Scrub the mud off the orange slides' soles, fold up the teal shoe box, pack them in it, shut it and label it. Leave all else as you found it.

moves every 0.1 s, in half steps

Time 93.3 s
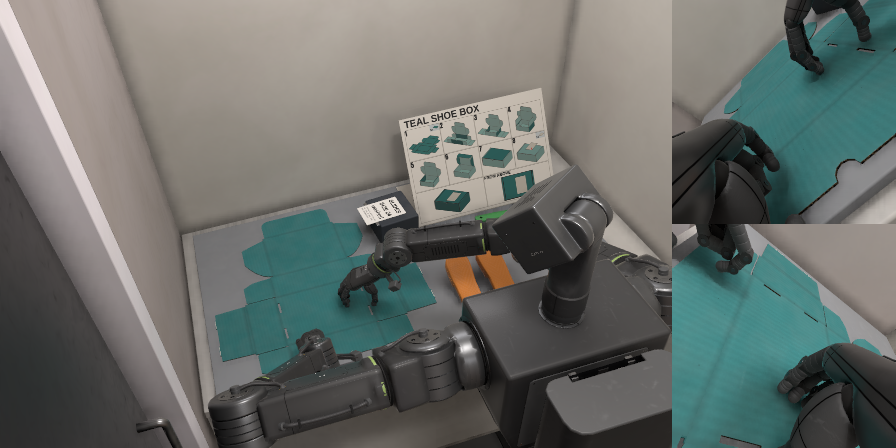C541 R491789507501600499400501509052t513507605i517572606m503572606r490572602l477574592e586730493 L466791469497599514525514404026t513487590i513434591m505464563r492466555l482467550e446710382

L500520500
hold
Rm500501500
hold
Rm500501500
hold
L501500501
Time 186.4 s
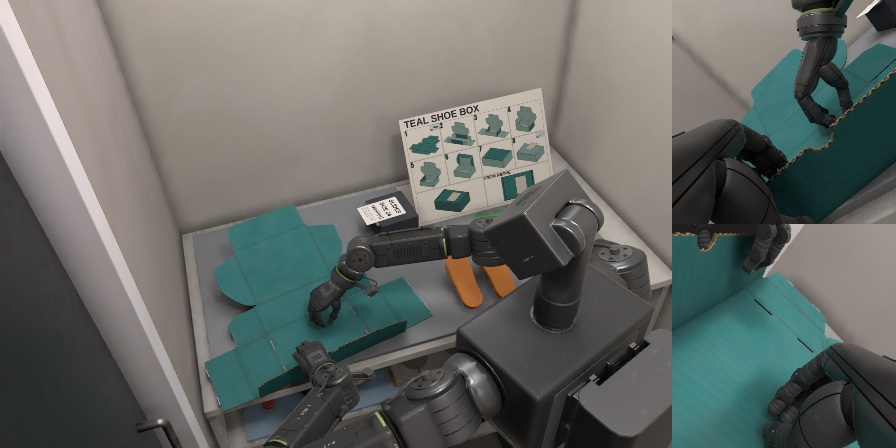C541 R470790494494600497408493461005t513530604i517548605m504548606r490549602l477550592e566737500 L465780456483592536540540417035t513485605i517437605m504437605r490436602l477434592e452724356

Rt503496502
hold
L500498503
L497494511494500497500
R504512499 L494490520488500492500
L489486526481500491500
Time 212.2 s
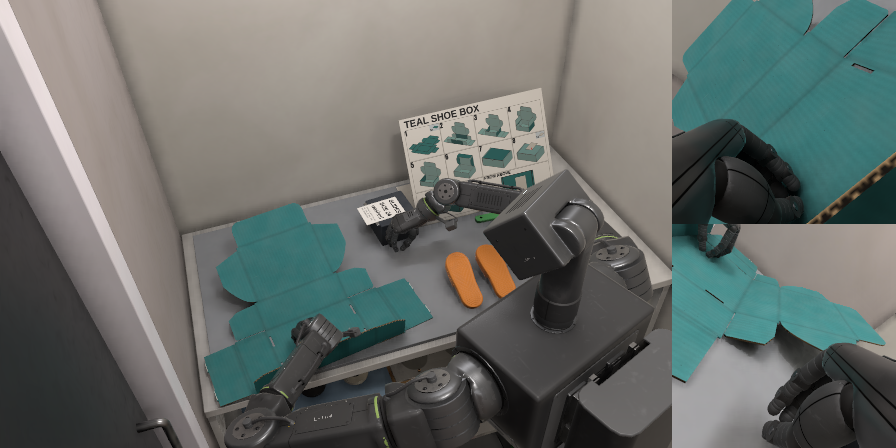C541 R518783546478597496404478485005t513531604i518548605m504548606r490549602l477550592e612737514 L464790476498600505540506408004t512468604i517452605m503452605r490452603l477450592e449730382

Rt537524487i503551494m499539504r498522503l497507501
Rt536536474i504561480m500564491r497547497l491527497 Lt503506502
Rt517542465i503547474m501560480r497559484l489543487
Rt498535469r498545481l491540482
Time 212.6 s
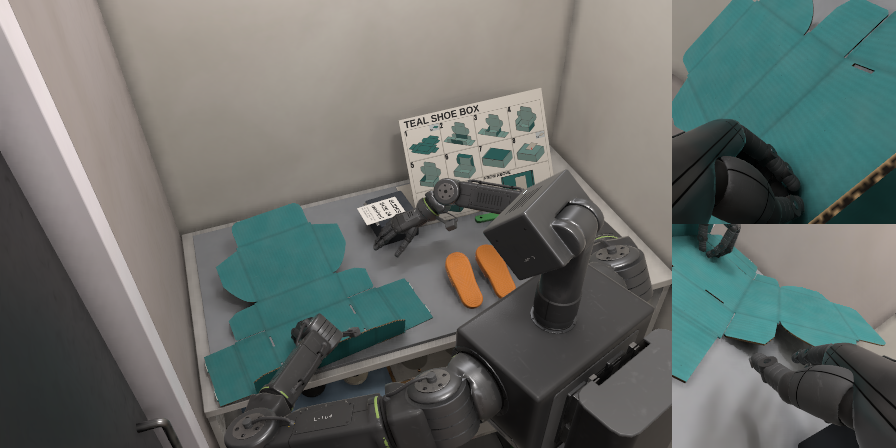C541 R518783546478597496404478485033t557566580i522612590m503610601r486595601l468577589e612737514 L464789476497600505540506408004t512468604i517452605m503452605r490452603l477450592e449730382

Rt492520482i501510489m500515489r499522486l498524485
Rt496508492i500503496m500508492r500508493l501510490
Rt496503498i500500499r500506494l502504495 Lt503507502
R493502495500502500500t497502500m500500499l501503497
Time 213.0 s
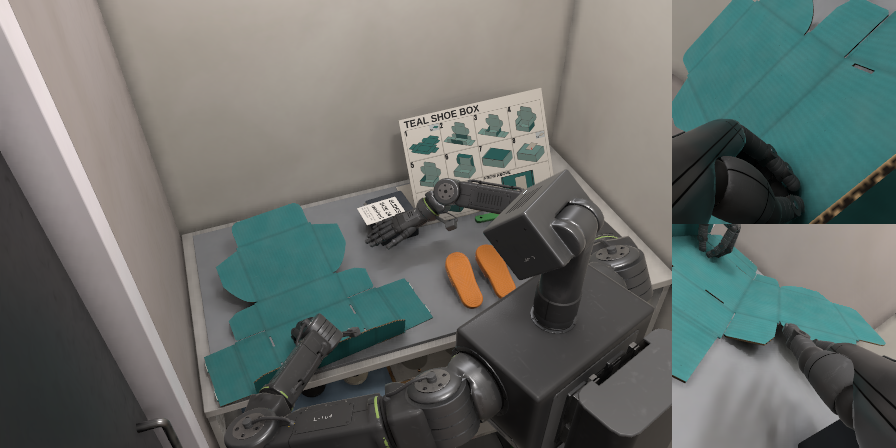C541 R518783546478597496404478485024t550586562i522619584m504627589r485619585l466601573e612737514 L464789476497600505540506408004t512468604i517452605m503452605r490452603l477450592e449730382

R483508491i500499500m500499500
R471516483500504497500i500503496m500503496 L501510499
R463524480500506497500r500501499l500500499
R455528481501506499500r500500499l500501499 L501512499t503507502
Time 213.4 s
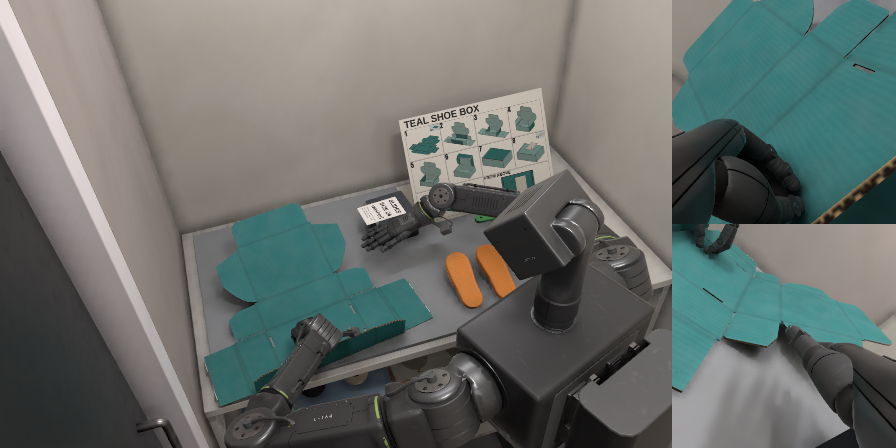C541 R514785544479598497403479487022t547587562i522618585m504626590r485622582l467603572e609738514 L464789476497600505540506408004t512469605i517452605m503452605r490452603l477450592e449730382

R452532487500508500500l500500499
R446534495501508501500l500499500
R445536502500508503500m500499500l500499501 Lt503508501
R440534506501510504500m500503496
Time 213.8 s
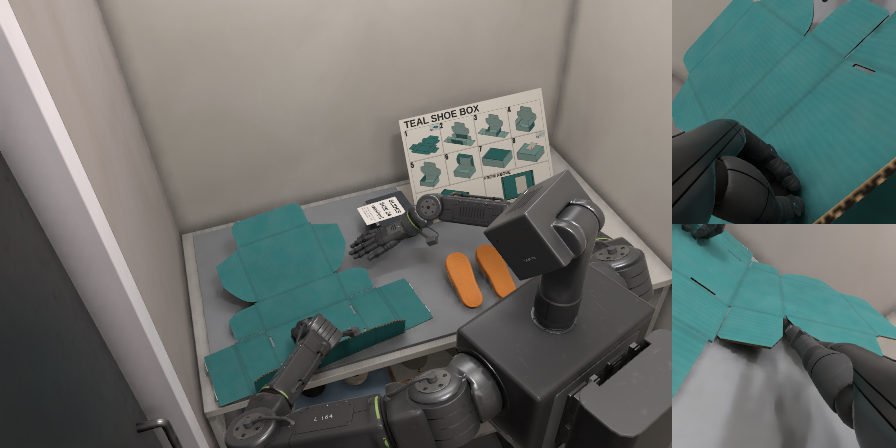C541 R506791543478598497403478492022t547587562i522618584m504626590r485622581l467603571e601741512 L464789476497600505540506408004t512469605i517452605m503452605r490452603l477450592e449730382

R436532507501510504500i500499500r500500501
R435526506501510504500m500504495
R435522503501510507500i501503496m500503496 L502512496
R436516499501510507500m500499500
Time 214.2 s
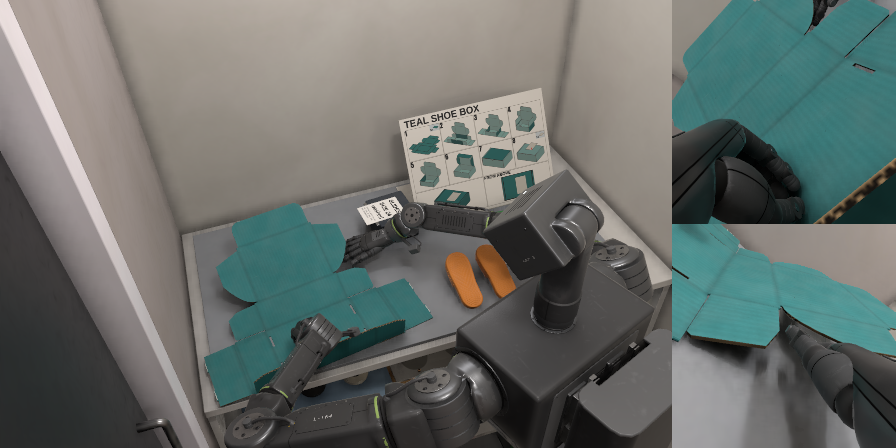C541 R495796544476597498403476497021t547587562i522616587m504626589r485622582l467603572e589743508 L463790476498600505540506408005t513469604i517452605m503452605r490452603l477450592e449730382

R438510495501508507500m500503496 Lt503507502
R440506491503508506500i500503496 Lt503507503
R441504489501508504500
R447502487501506504500i500502498m500503496
